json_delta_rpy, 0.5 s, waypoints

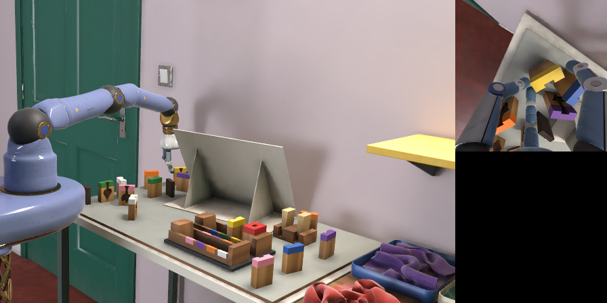R 732 156 76, 14 0 -99, -1 -100 0, 46, tips 0 -11 147, 61 35 147, -10 6 146. Base. Camera -631 -1349 574, 73 65 -20, 68 -74 6

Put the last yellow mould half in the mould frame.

{"arm": {"position": {"x": -1.2, "y": 0.9, "z": -3.3}, "grip": 0.27, "thumb": {"thumb_x": 0.0, "thumb_y": 3.0, "thumb_z": 0.0}, "index": {"index_x": -9.0, "index_y": -5.0, "index_z": 2.0}, "middle": {"middle_x": 3.0, "middle_y": -2.0, "middle_z": 0.0}}}
